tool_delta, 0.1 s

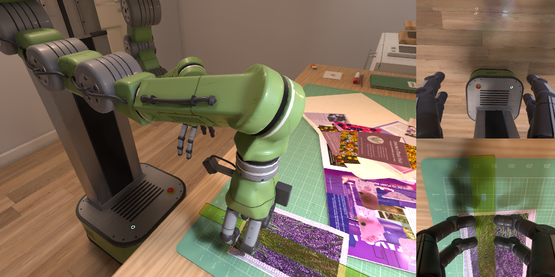R 61 377 257, 0 100 0, 52 0 85, 24, tips 18 -21 131, 18 19 131, -18 20 131, -18 -20 131. L -57 475 684, 0 100 0, -55 0 -84, 126, tips 18 74 147, 18 -74 147, -18 -74 147, -18 74 147. Camera 1144, -2 56 83, 100 4 0

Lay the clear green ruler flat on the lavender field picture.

R500500506500500500485t500502499i500494498m500494498r500508496 L500500500
